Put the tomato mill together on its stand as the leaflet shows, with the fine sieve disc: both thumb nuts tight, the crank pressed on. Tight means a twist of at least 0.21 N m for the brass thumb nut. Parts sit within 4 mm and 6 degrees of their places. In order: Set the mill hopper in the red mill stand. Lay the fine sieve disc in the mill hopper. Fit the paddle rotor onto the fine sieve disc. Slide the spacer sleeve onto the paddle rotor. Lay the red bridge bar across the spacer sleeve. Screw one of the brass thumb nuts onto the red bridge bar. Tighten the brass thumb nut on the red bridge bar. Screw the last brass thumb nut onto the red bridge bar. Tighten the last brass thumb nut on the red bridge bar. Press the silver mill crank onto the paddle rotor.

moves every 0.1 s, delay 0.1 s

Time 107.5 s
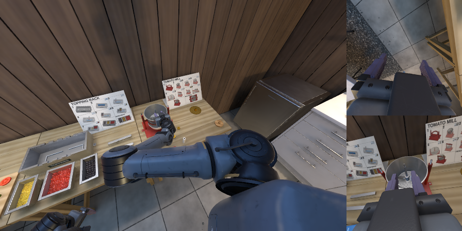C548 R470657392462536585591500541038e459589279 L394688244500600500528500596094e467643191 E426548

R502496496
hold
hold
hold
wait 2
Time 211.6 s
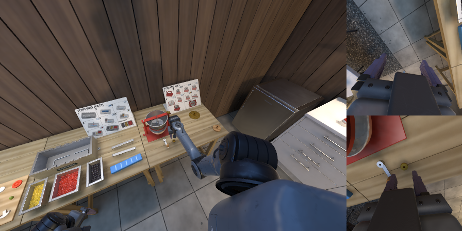C548 R502718383500600500595500530043e538654300 L399686244500600500528500596094e472641191 E426548

hold
hold
hold
R500501500500499500500
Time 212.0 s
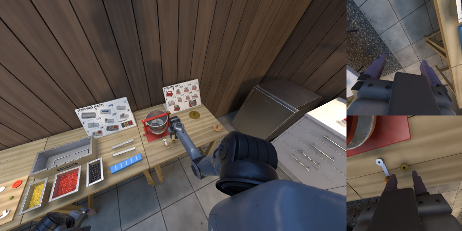C548 R502719383500600500594501535043e538654300 L399686244500600500528500596094e472641191 E426548

R500507500500493500500
R500512500500487500500
R500516500500490500500
R500517500500496500500
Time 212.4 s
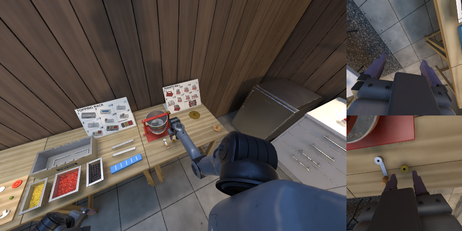C548 R502723383500600500589500547043e538654301 L399686244500600500528500596094e472641191 E426548

R500511499
R500503500501500500500
R500500500
hold
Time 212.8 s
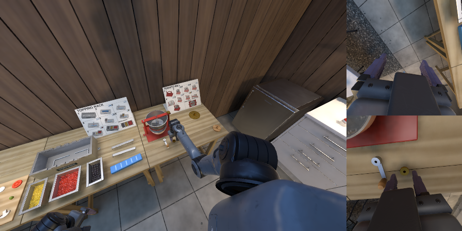C548 R502727382500600500588500548043e538654301 L399686244500600500528500596094e472641191 E426548

hold
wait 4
R500503500500500500503
R500507500
R500510501
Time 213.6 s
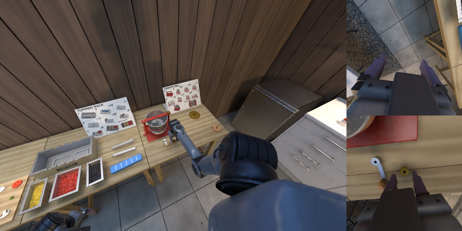C548 R502728382500600500588500548043e538654301 L399686244500600500528500596094e472641191 E426548

R500512501500500500495
R499513500
R499513500
R500511500500500500505
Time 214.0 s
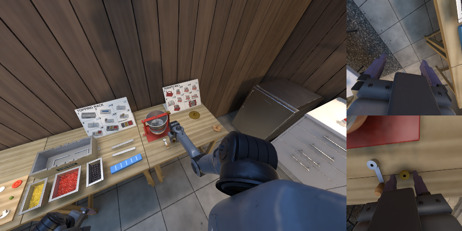C548 R502734383500600500588500548046e538654303 L399686244500600500528500596094e472641191 E426548

R500507500
R500503500
R500501500
hold
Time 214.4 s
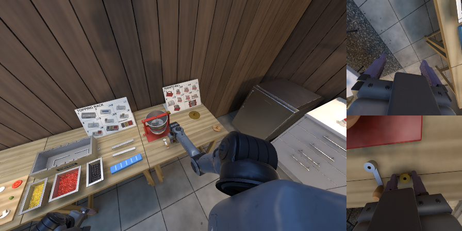C548 R502736383500600500588500548041e537653304 L399686244500600500528500596094e472641191 E426548

hold
hold
hold
R500500500500500500495
hold
R500500500500500500495
hold
hold
R500500500500500500495
hold
R500500500500500500495
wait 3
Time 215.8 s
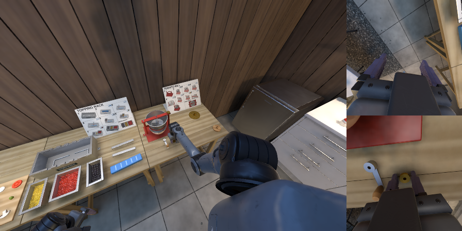C548 R502736383500600500588500548036e537653304 L399686244500600500528500596094e472641191 E426548

hold
R500500500500500500495
hold
R500500500500500500495
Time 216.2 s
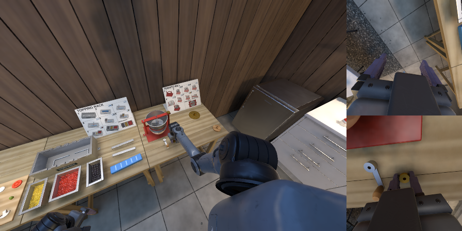C548 R502736383500600500588500548029e537653304 L399686244500600500528500596094e472641191 E426548

hold
R500500500500500500495
R500500500500500500504
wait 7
R500495500
R500489500500499500500
R500486500500495500500
R500485500500491500500
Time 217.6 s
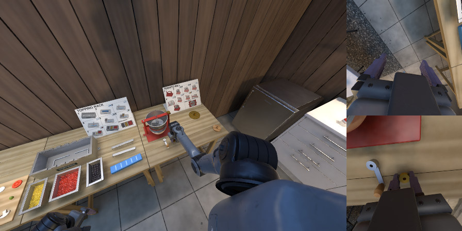C548 R502733383500600500587500550029e538654303 L399686244500600500528500596094e472641191 E426548

R500483500500487500500
R500481501500484500500
R500480501499483500500
R500480501499483500500
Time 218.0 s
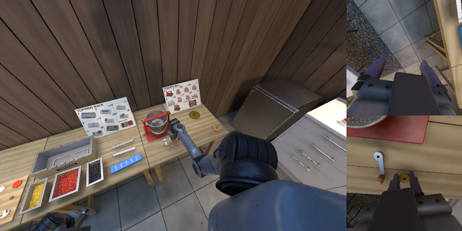C548 R502725383500600500574500567029e539654302 L399686244500600500528500596094e472641191 E426548

R499481501500483500500
R499481501500482500500
R499480502500482500500
R499480504500483500500
